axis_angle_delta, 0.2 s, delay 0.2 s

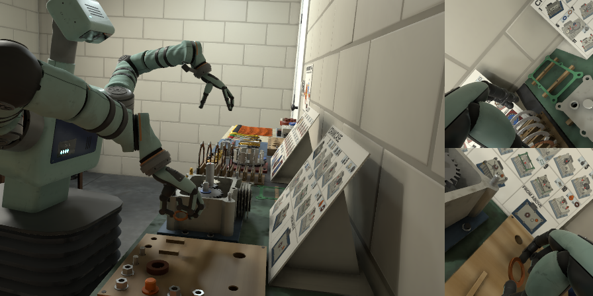R 460 -138 942, 0 0 -100, 99 12 0, 17, tips 15 18 91, 15 59 92, 5 36 56. L 353 423 1132, 0 0 -100, -99 -16 0, 81, tips 13 10 103, 18 -89 104, 3 -90 105. Camera 741 -872 1241, -26 95 -18, 96 28 6

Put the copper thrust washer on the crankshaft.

right position: -0.2 2.8 7.8; rotation: -0.76 -0.26 0.60 2.1; gripper: 1.4; thumb: 0.0 0.2 -0.1; index: 0.0 -0.3 -0.1; middle: 0.0 0.0 0.0
left position: 0.0 0.0 0.0
